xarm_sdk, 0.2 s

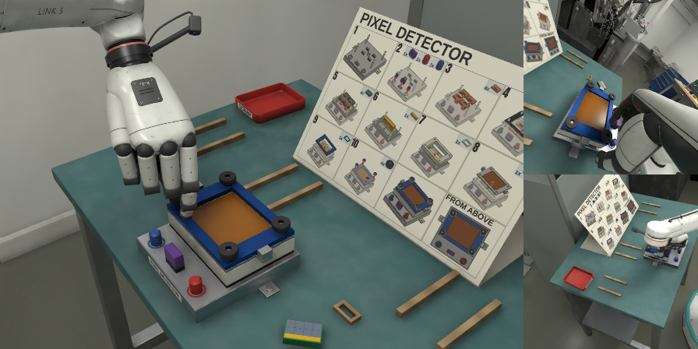R 490 13 98, 0 -1 -100, -43 -90 1, 42, tips 21 22 177, 21 110 178, 9 62 106, -14 57 94, -30 55 85. Base. Camera 68 -517 611, 61 52 -59, 64 -77 -2
arm.set_servo_cartesian([489.8, 12.7, 98.3, 179.5, -0.2, -25.3])
arm.set_gripper_position(265)
arm.move_thumb(21.1, 22.2, 176.9)
arm.move_index(21.4, 110.3, 178.1)
arm.move_middle(8.5, 61.6, 105.6)
arm.move_ring(-14.1, 57.5, 93.6)
arm.move_little(-30.1, 55.3, 84.7)
base.move(0.0, 0.0, 0.0)

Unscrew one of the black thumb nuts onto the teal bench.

arm.set_servo_cartesian([490.2, 12.1, 96.7, 179.6, 0.3, -37.8])
arm.move_thumb(21.0, 22.2, 176.9)
arm.move_index(20.7, 110.1, 178.5)
arm.move_middle(8.5, 61.7, 105.8)
arm.move_ring(-14.1, 57.5, 93.7)
arm.move_little(-29.9, 55.3, 84.7)
base.move(0.1, 0.0, 0.0)
